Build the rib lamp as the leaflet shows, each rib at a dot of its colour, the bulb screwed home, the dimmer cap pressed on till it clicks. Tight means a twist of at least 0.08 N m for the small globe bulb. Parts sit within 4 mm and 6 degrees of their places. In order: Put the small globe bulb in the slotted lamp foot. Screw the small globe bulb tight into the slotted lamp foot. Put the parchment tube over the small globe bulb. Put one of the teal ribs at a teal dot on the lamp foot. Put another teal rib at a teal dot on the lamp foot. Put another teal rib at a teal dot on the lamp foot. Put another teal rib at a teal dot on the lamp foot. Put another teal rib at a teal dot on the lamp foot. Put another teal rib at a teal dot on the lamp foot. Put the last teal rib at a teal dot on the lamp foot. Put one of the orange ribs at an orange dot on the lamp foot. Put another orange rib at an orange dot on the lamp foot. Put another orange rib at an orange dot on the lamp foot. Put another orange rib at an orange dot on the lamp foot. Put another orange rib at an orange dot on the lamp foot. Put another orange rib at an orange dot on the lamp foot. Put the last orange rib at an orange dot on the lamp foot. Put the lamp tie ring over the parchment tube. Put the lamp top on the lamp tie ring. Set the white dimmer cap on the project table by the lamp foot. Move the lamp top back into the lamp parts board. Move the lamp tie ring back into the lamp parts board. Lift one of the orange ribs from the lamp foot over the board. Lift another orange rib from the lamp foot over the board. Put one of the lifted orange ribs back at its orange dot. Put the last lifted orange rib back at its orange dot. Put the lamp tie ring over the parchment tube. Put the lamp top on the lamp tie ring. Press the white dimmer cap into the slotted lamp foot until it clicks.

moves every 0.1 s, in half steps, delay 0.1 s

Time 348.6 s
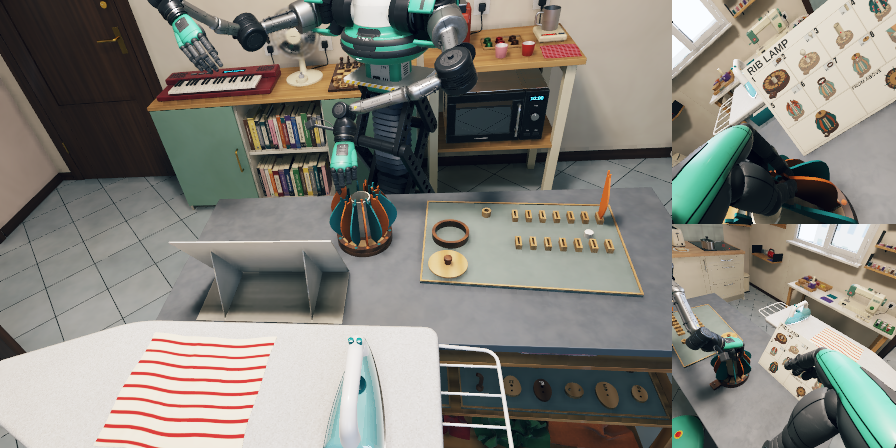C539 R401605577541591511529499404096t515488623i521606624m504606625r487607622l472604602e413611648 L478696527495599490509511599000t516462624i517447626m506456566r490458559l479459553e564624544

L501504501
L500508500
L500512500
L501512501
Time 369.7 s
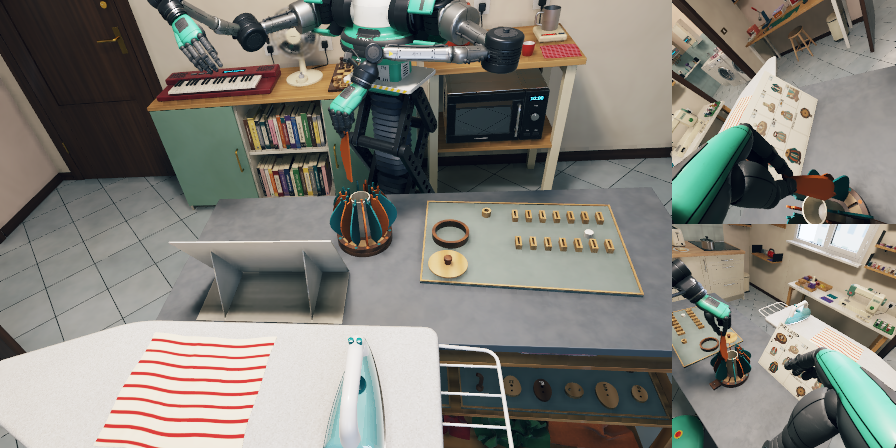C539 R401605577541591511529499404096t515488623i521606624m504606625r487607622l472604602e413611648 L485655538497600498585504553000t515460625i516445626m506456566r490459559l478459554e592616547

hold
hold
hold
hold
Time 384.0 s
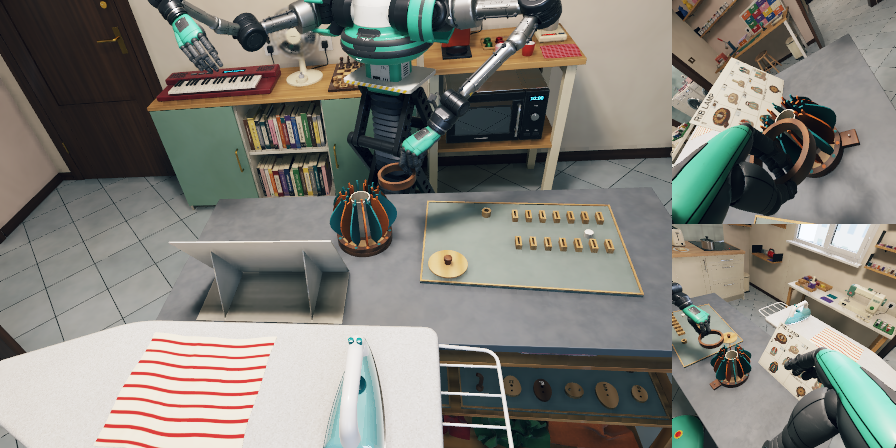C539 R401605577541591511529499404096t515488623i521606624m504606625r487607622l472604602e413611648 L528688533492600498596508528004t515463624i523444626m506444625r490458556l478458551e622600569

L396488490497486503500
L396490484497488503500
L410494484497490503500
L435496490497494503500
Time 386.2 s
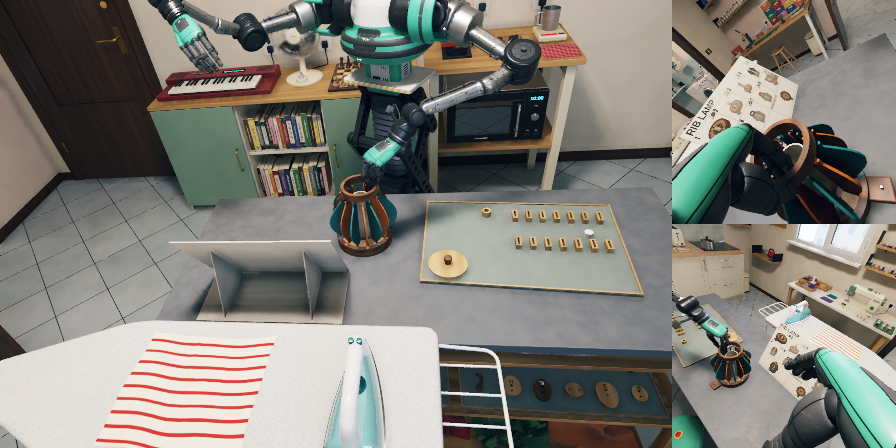C539 R401605577541591511529499404096t515488623i521606624m504606625r487607622l472604602e413611648 L505694530489599497592511539004t515463624i523444626m506444625r490458556l478458551e612631563

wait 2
L500500500
Lt501487496i499507497m500506497r500499500
Lt500496499i500502499m500502499
Lt500501500i500499500m500499500r500501500
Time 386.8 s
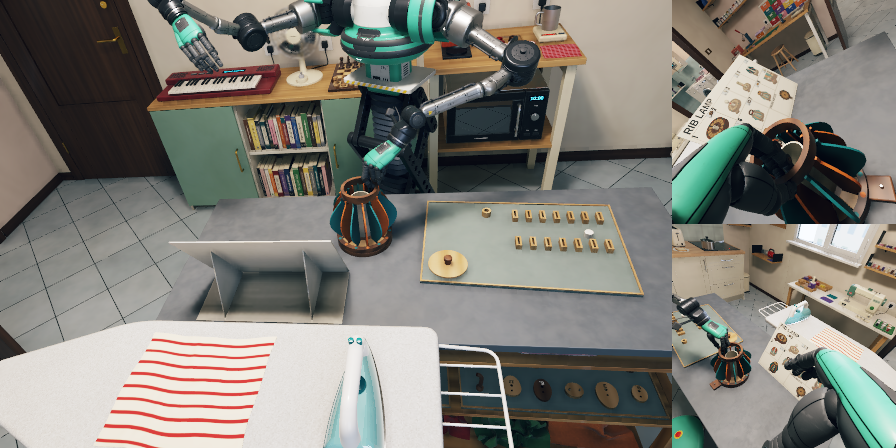C539 R401605577541591511529499404096t515488623i521606624m504606625r487607622l472604602e413611648 L505696530489599497592511539004t515463624i523444626m506444625r490458556l478458551e612632564

Lt500501500i500499500m500499500r500501500
Lt500502500i500498500m500498500
Lt500502500i500498500m500498500
Lt500504500i499496500m500496500
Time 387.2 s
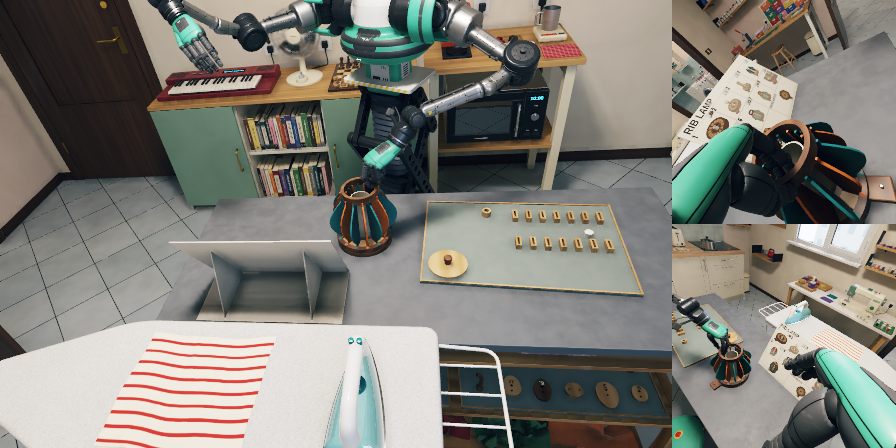C539 R401605577541591511529499404096t515488623i521606624m504606625r487607622l472604602e413611648 L505696530489599497592511539009t514465625i523442626m506442626r490459556l478458551e612632564

Lt500503500i500496500r500500501l500501501
Lr500501504
Li501499500r500499505l501502505
Lt501500500r500501506l501501503
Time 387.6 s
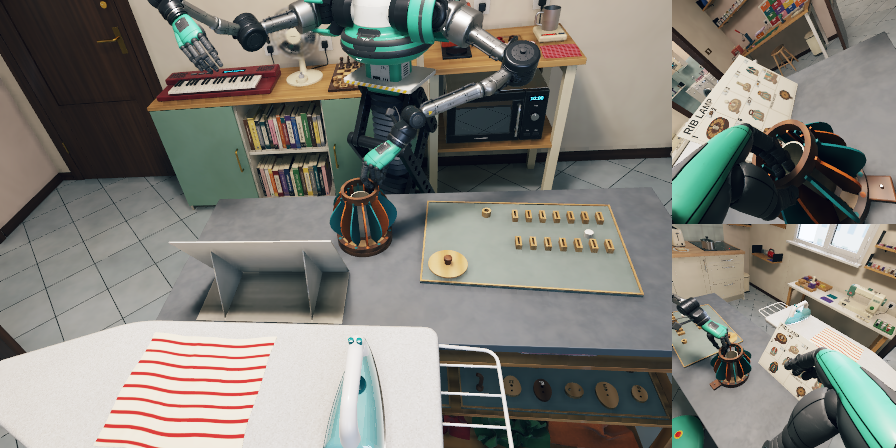C539 R401605577541591511529499404096t515488623i521606624m504606625r487607622l472604602e413611648 L505696530489599497592511539015t514469625i523438626m506438626r490459557l478459552e612632564

Ll501501506
Lr500500502
Lr500500502l500501504
Lr500500502l500500502
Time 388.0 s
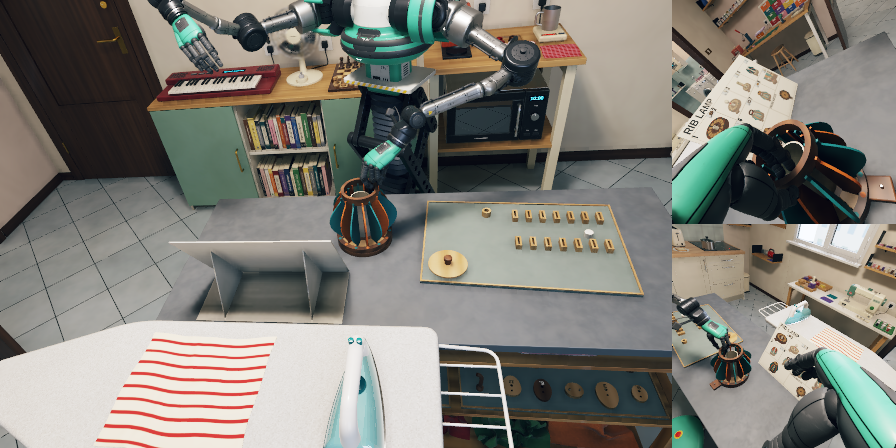C539 R401605577541591511529499404096t515488623i521606624m504606625r487607622l472604602e413611648 L505696530489599497592511539016t515469625i524438626m506438626r490459563l479461558e612632564

Lr500500502
Lr500500502
hold
L500498500
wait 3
L500480500
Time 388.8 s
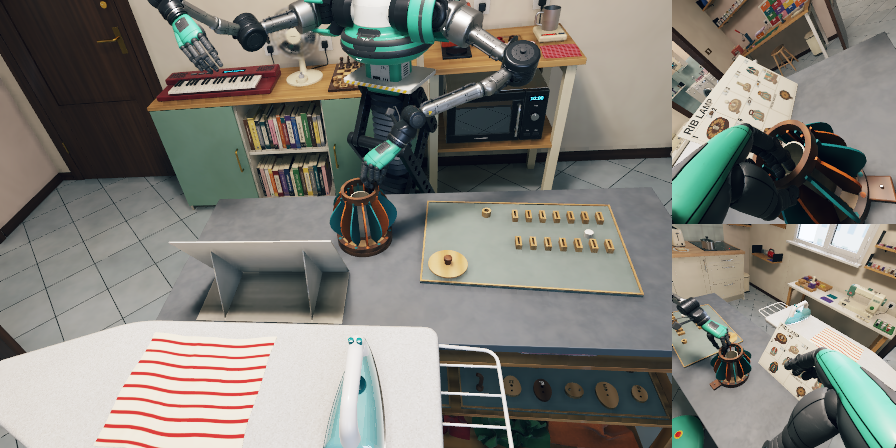C539 R401605577541591511529499404096t515488623i521606624m504606625r487607622l472604602e413611648 L505695530489599497592511539016t515469625i524438626m506438626r490460566l478461560e612632563

L503462497t500502500i500498500m500498500
L521454478501490499500t500503500i500497500m500497500
L541460457501480499500t500502500i500498500m500498500
L562478435503468497500t500506500i500494500m500494500
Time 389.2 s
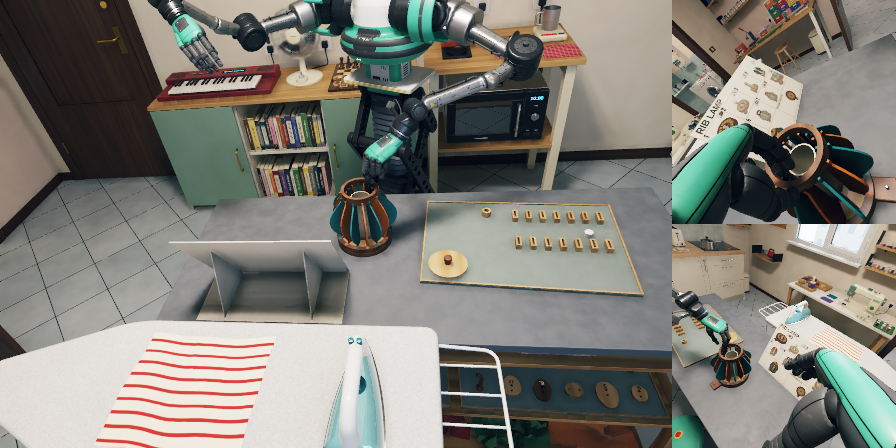C539 R401605577541591511529499404096t515488623i521606624m504606625r487607622l472604602e413611648 L509687525490599497589510545020t515471625i524435626m506436626r490460566l478461560e614626563

L573496423503462497500t500502500i500499500m500498500
L580510419503454497500t500506500i500494500m500494500
L577518419501450496500t500508500i500492500m500492500
L574532422501444496500
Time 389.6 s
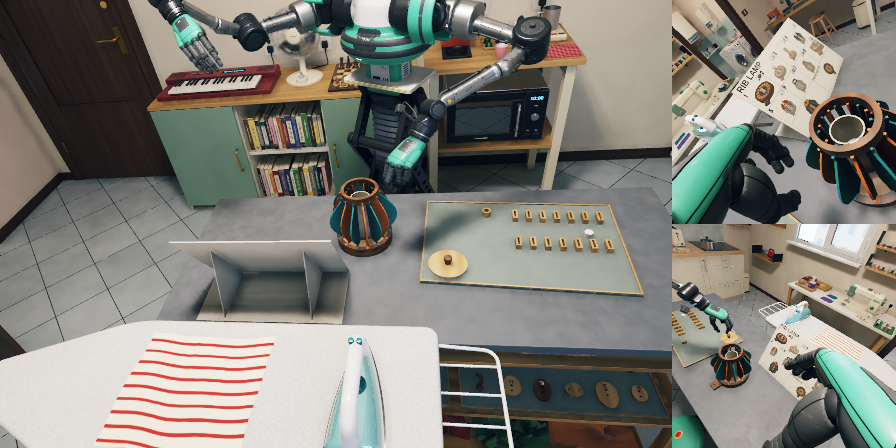C539 R401605577541591511529499404096t515488623i521606624m504606625r487607622l472604602e413611648 L525688509493600496571508570032t515477625i524429626m506429626r490460566l478461560e618617565

L572542422503438497500
L569552425504432496500
L567556426504430496500
L562564432504428496500
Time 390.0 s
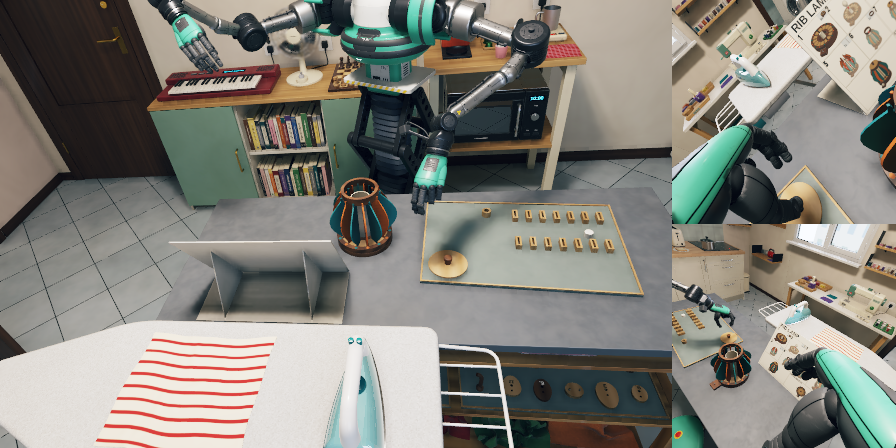C539 R401605577541591511529499404096t515488623i521606624m504606625r487607622l472604602e413611648 L538697496496600496538505592042t515481625i524425626m506425626r490460566l478461560e617620565

L556574438503424497500
L541586451503424497500
L527590465503428497500
L511580483504442498500e436572497
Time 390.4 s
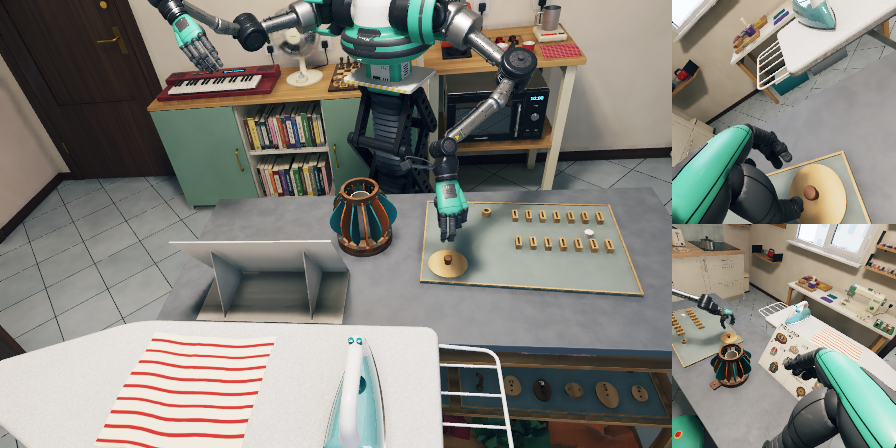C539 R401605577541591511529499404096t515488623i521606624m504606625r487607622l472604602e413611648 L549712484499600499487501599042t515481625i524425626m506425626r490460566l478461560e610637565

L503562494501458499500
L497534500499478499500
hold
hold
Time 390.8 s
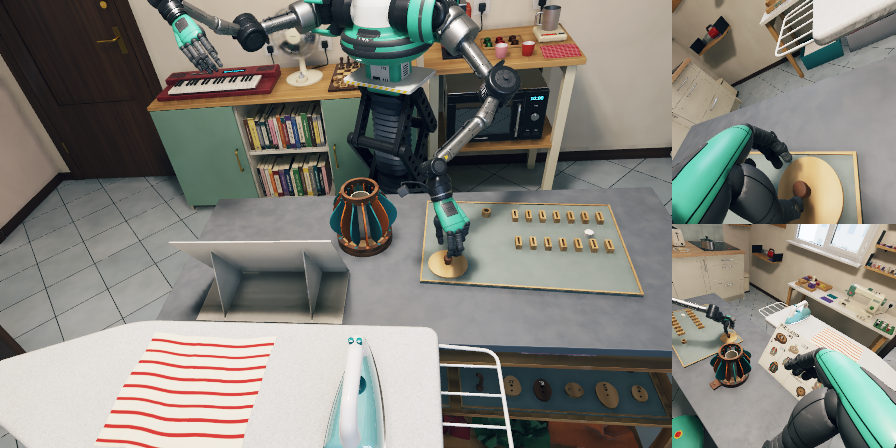C539 R401605577541591511529499404096t515488623i521606624m504606625r487607622l472604602e413611647 L550723483499600500462500592042t515481625i524425626m506425626r490460566l478461560e599649564

hold
hold
hold
L503516503501500499500
L506532506
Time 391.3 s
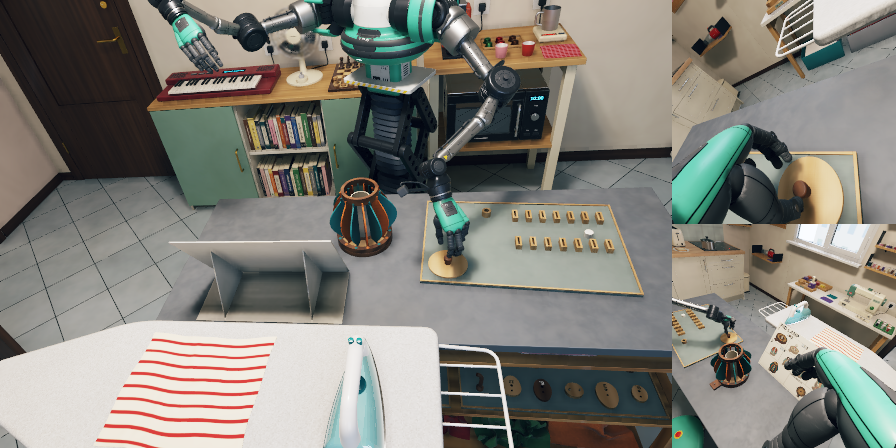C539 R401605577541591511529499404096t515488623i521606624m504606625r487607622l472604602e413611648 L550723483499600500462500593042t515481625i524425626m506425626r490460566l478461560e599649564

L507542507
L506542503500498500500
L503542503
L500538500500500500500
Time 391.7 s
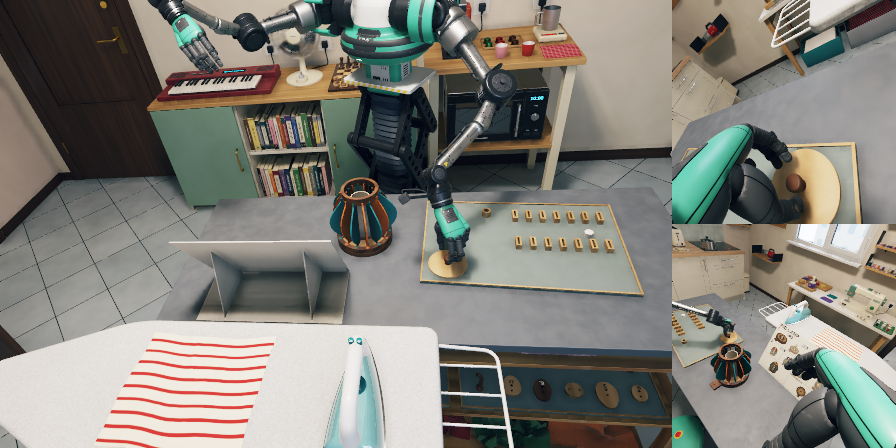C539 R401605577541591511529499404096t515488623i521606624m504606625r487607622l472604602e413611647 L552731484500600500462500592042t515481625i524425626m506425626r490460566l478461560e597652565

L500524500
hold
hold
Lt500495500i500504500m500503500
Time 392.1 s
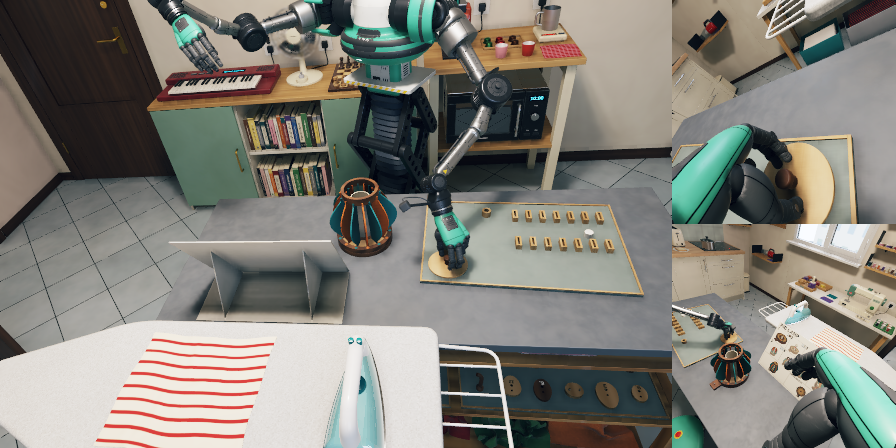C539 R401605577541591511529499404096t515488623i521606624m504606625r487607622l472604602e413611647 L552736484500600501462499592042t515481625i524425626m506425626r490460566l478461560e595654566

Lt500493500i500506500m500506500
L500500500i500506500
Lt500495500i500506500m500506500
Lt500495500i500506500m500506500
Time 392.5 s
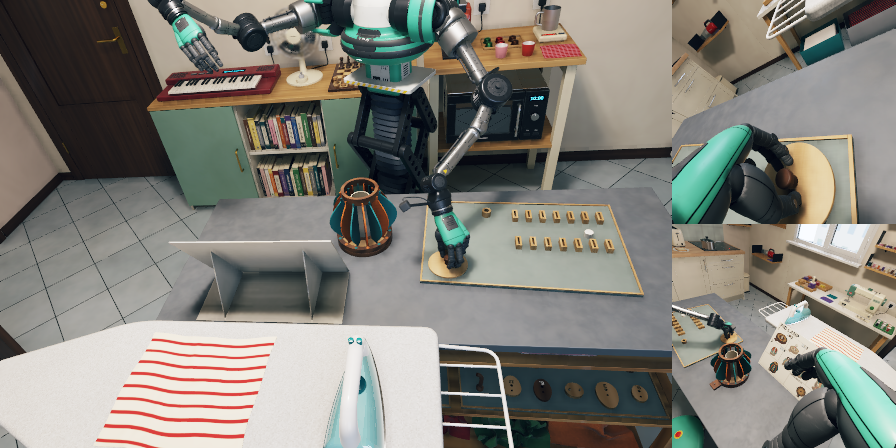C539 R401605577541591511529499404096t515488623i521606624m504606625r487607622l472604602e413611648 L552736484500600501462500592029t515475625i524431626m506431626r490460566l478461560e595654566

Lt500495500i500507500m500506500
Lt500495500i500507500m500506500
Lt500495500i500507500m500506500
Lt500495500i500507500m500506500
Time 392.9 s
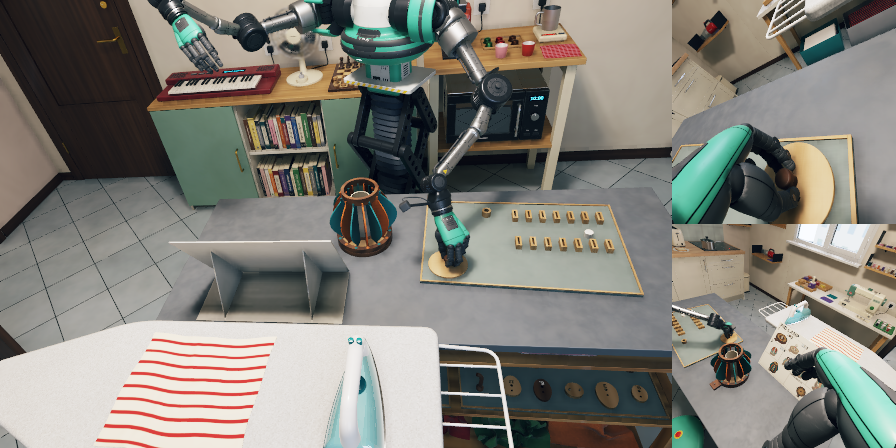C539 R401605577541591511529499404096t515488623i521606624m504606625r487607622l472604602e413611648 L552736484500600501462500592016t515470625i524439626m506438626r490460566l478461560e595654566

Lt500500499m500501499
Lt500494498i499503498m500503498r500500499
Lt501489497i499503498m500504498r500500497l501500498
Lt501486496i499503498m500506498
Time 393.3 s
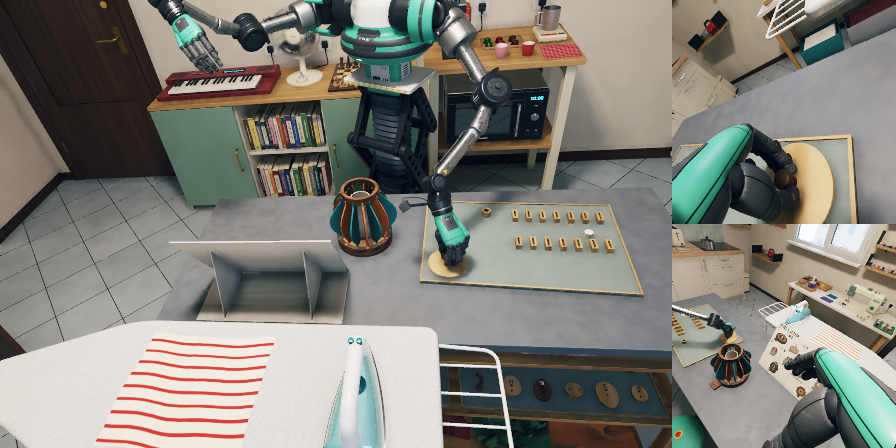C539 R401605577541591511529499404096t515488623i521606624m504606625r487607622l472604602e413611647 L552736484500600501462500592013t515469624i524443625m506439625r490460566l478461560e595654566

Li499504499r500500497l501500497
Li499505498m500507497r500500497
Lt500490497l501500498
Lr500500497l500500498
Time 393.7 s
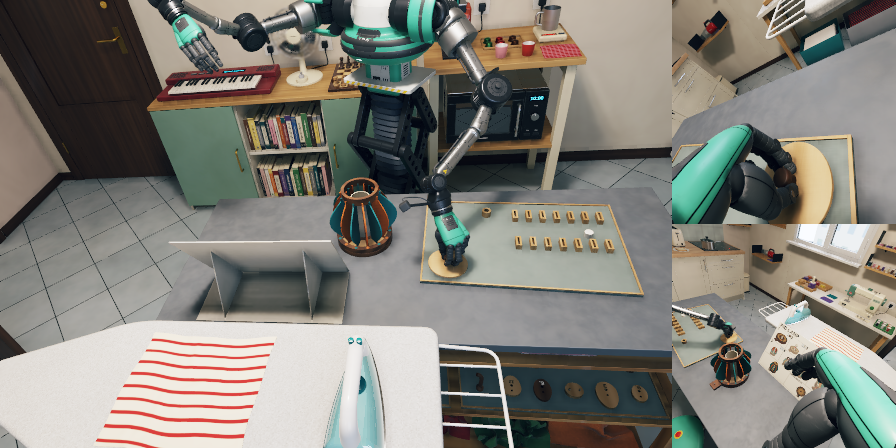C539 R401605577541591511529499404096t515488623i521606624m504606625r487607622l472604602e413611647 L552736484500600501462500592010t515466624i524443625m507439625r490460562l479460556e595654566

L500494500
L500472500r500500497l500500498
L500446500500504500500
L494418492500518500500r500499497l500499498
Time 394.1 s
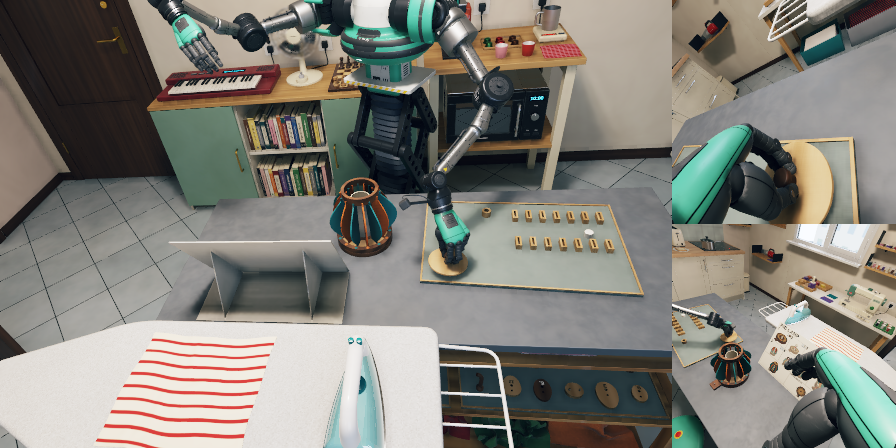C539 R401605577541591511529499404096t515488623i521606624m504606625r487607622l472604602e413611647 L552731484500600500462500593010t515467624i524443625m507439625r490460559l479460554e597652565

L490400485500532500500
L483388483500540500500
L476388491500546500500i499504499r500499499l500499499e539432485
L462394505500552500500
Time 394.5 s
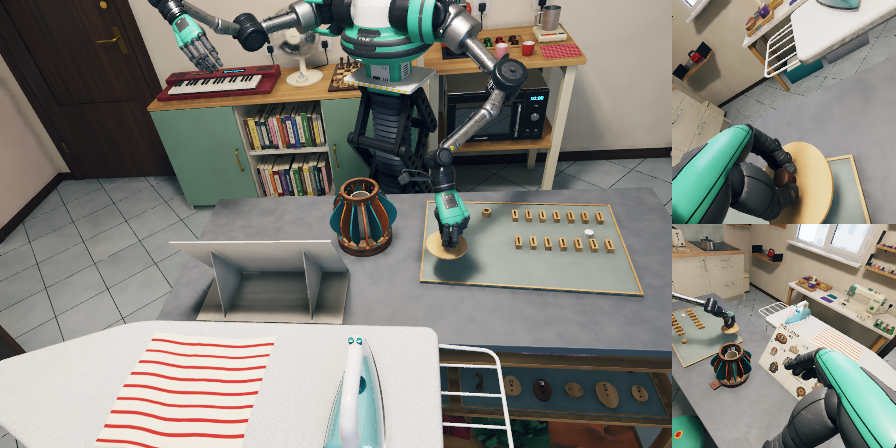C539 R401605577541591511529499404096t515488623i521606624m504606625r487607622l472604602e413611648 L548710481501600500488500599010t515467624i524443625m507439625r490459557l478459552e606640563

L447400521501558501500
L432414540501562501500r499499499l500499499
L425426550500562500500
L419436559500562500500
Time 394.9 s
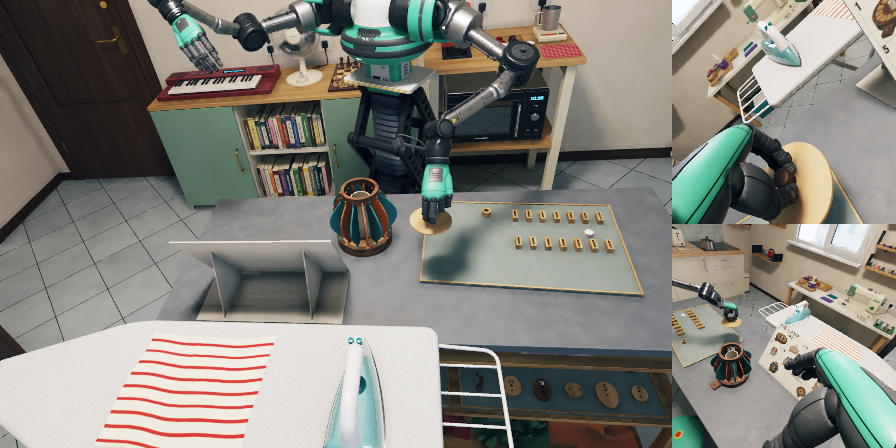C539 R401605577541591511529499404096t515488623i521606624m504606625r487607622l472604602e413611648 L535692488501600500530500596011t515467624i524443625m507439625r490458556l478458551e610631562

L418440563501562501500
L415452569501560501500
L413462572501558501500
L411476576501554501500
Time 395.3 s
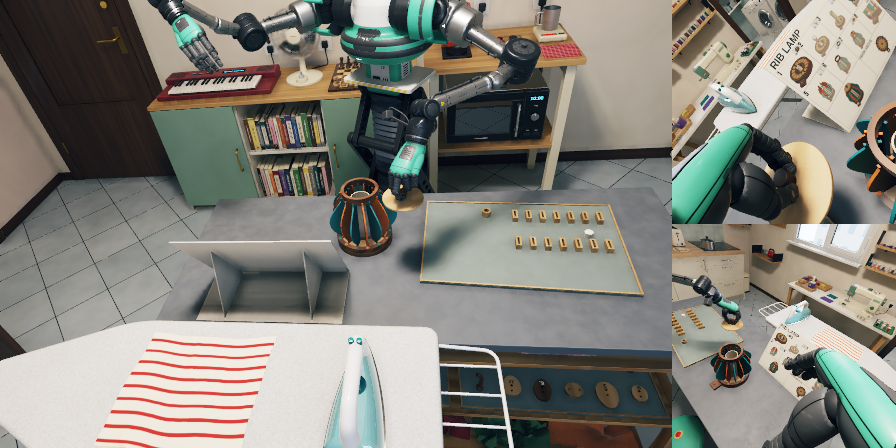C539 R401605577541591511529499404096t515488623i521606624m504606625r487607622l472604602e413611648 L518682501501600500566500575011t515467624i524443625m507439625r490458556l478458551e608630560

L414486579501550501500
L416500583501546501500
L420506581501542501500
L432510571499534501500
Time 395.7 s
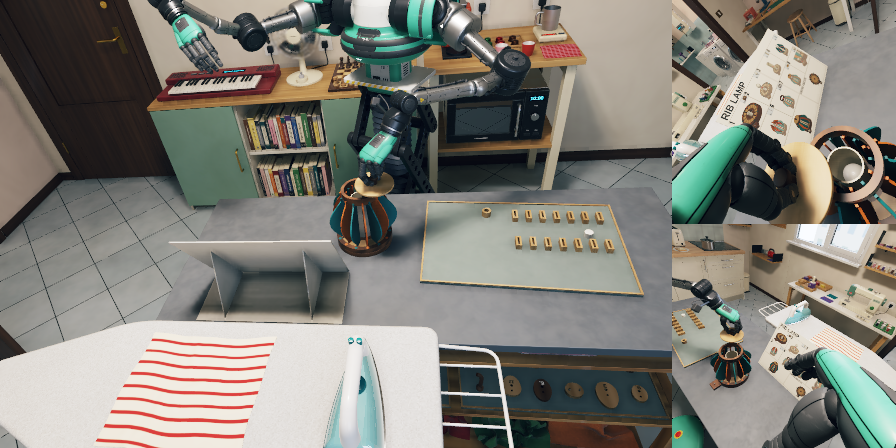C539 R401605577541591511529499404096t515488623i521606624m504606625r487607622l472604602e413611648 L500681517501600500587499549011t515467624i524443625m507439625r490458556l478458551e600637558

L448510555499524501500
L470508532501512501500
L489502512501504501500
hold
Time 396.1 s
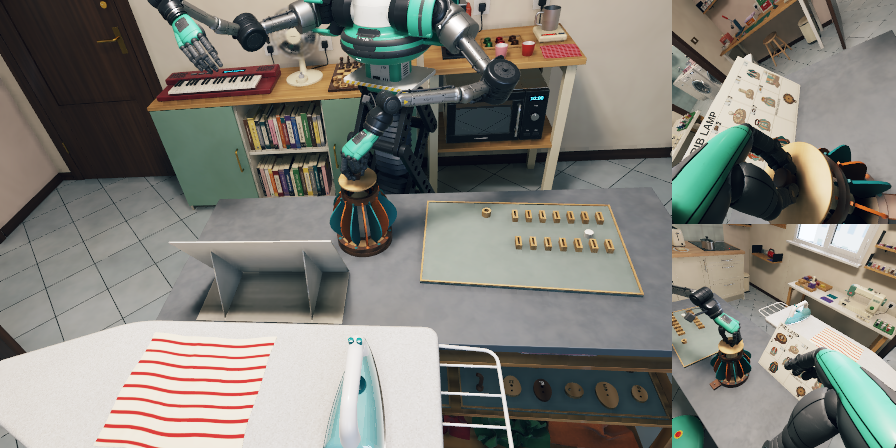C539 R401605577541591511529499404096t515488623i521606624m504606625r487607622l472604602e413611648 L493683525500600500592500539011t515467624i524443625m507439625r490458556l478458551e596641557

hold
hold
L503510503497500500500
L503520506494500500500
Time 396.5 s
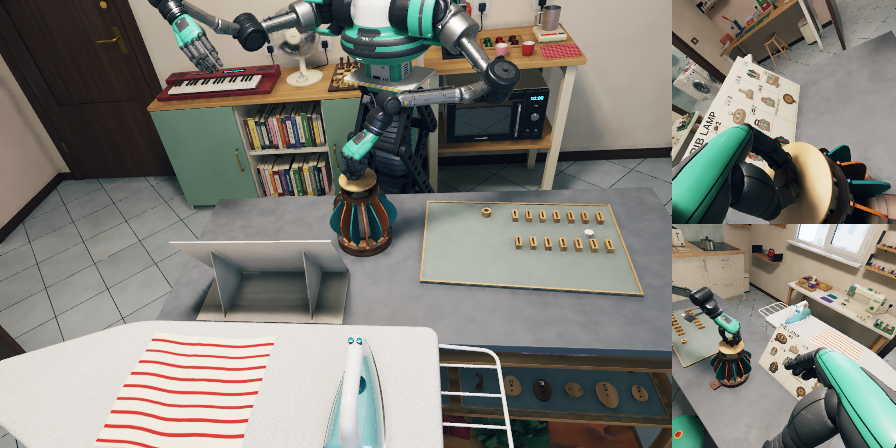C539 R401605577541591511529499404096t515488623i521606624m504606625r487607622l472604602e413611648 L493683524500600500592500539011t515467624i524443625m507439625r490458556l478458551e596641557

L502526507494500500500
L503526506496500502500
L503528503496500502500
L501526501
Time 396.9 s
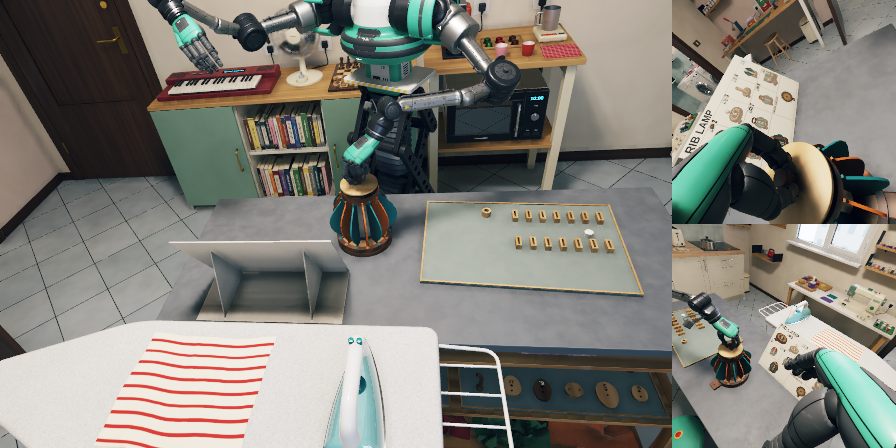C539 R401605577541591511529499404096t515488623i521606624m504606625r487607622l472604602e413611648 L494689525499600496592502539011t515467624i524443625m507439625r490458556l478458551e598642559

L500516500
hold
L500500500
hold
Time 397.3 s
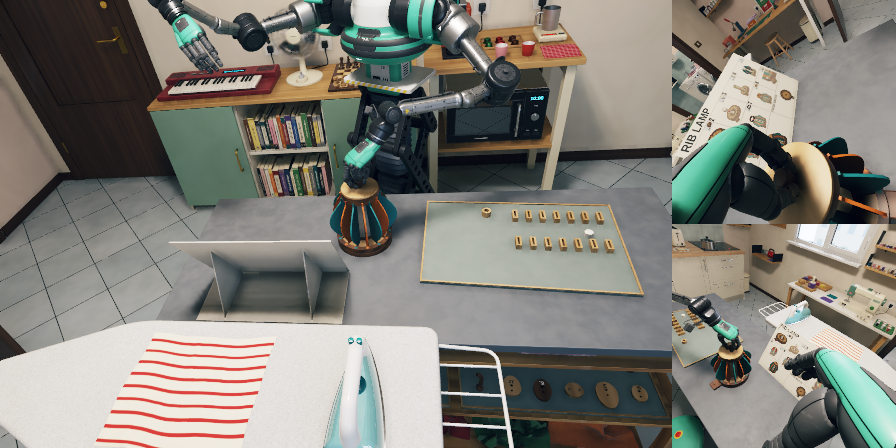C539 R401605577541591511529499404096t515488623i521606624m504606625r487607622l472604602e413611648 L494691525499600495592503539010t515467624i524443625m507439625r490458556l478458551e598643559

hold
Lt500495499i500502500m500504499
Lt500501500i500501500m500501500
Li500499500m500499500
Lt500502500i500498500m500498500
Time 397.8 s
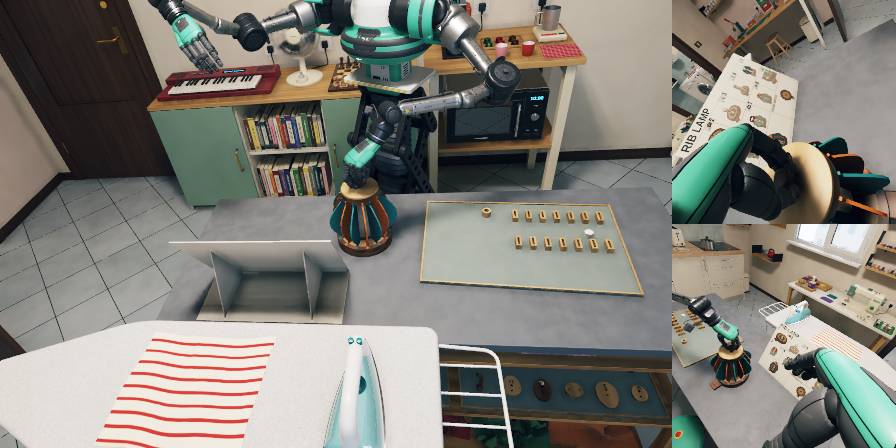C539 R401605577541591511529499404096t515488623i521606624m504606625r487607622l472604602e413611648 L494691525499600495592503539013t515468624i524442626m507438626r490458556l478458551e598643559

Lt500502500i500497500m500497500
Lt500503500i500497500m500497500
Lt500510500i500489500m500492500r500500503l501502502
Lt500514500i500488500m500492500r500501503l500501502
Lt500514500r500502507l500501504
